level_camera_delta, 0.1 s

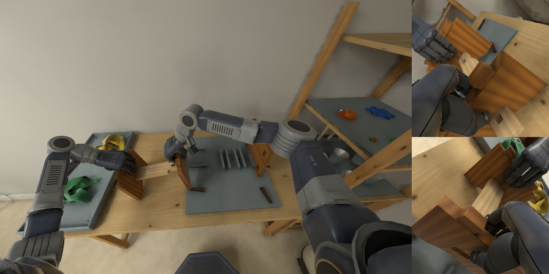R -113 487 364, 17 97 18, -95 21 -22, 12, tips 12 30 124, 22 57 125, 4 57 125, -13 57 121, -28 56 109. L -338 531 334, 24 94 22, -97 23 9, 12, tips 14 -33 124, 19 -61 127, 4 -59 125, -13 -55 122, -27 -54 110. Base. Camera 1493, 0 70 72, 100 0 0

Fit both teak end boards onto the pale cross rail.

R496500499500500500488t504533486i498483493m501491496r500497499l500499500 L500502499500501501488t500470488i501526489m500504498r500503499l500500500 B500500500
